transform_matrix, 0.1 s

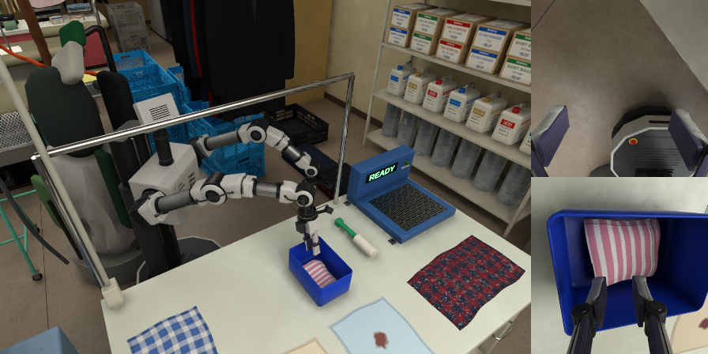R 761 -268 951, 21 -18 -96, 73 -62 27, 26. L 679 248 718, 0 0 -100, 0 -100 0, 96. Camera 833 -1102 1890, -22 77 -60, 97 26 -2
right matrix: 0.649 0.732 0.208 0.761 0.761 -0.623 -0.180 -0.268 -0.002 0.274 -0.962 0.951; gripper: 0.026
left matrix: 1.000 -0.001 -0.002 0.679 -0.001 -1.000 0.000 0.248 -0.002 0.000 -1.000 0.718; gripper: 0.096

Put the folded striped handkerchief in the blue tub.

right matrix: 0.649 0.714 0.263 0.763 0.761 -0.607 -0.229 -0.271 -0.003 0.348 -0.937 0.982
left matrix: 1.000 -0.001 -0.001 0.679 -0.001 -1.000 -0.001 0.248 -0.001 0.001 -1.000 0.718
